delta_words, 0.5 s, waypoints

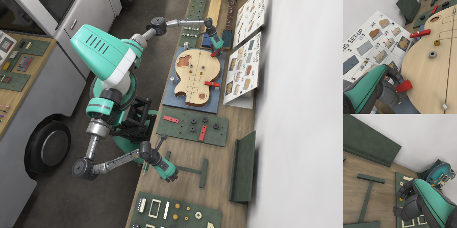R -92 1096 209, 0 100 1, 79 1 -61, 28, tips 15 25 124, 21 68 125, 4 69 125, -12 69 122, -27 71 109. L 215 1226 1052, 0 100 0, -60 0 80, 19, tips 15 -28 124, 24 -62 125, 7 -62 125, -10 -43 56, -22 -42 51. Base. Camera 1303, -7 90 43, 100 8 0

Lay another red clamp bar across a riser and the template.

R right 0 open 1t500500501i499500500m500500500r500501500l500501500 L down 4 close 15t502484495i498510497m499507497r500500500l501500500 B500500500
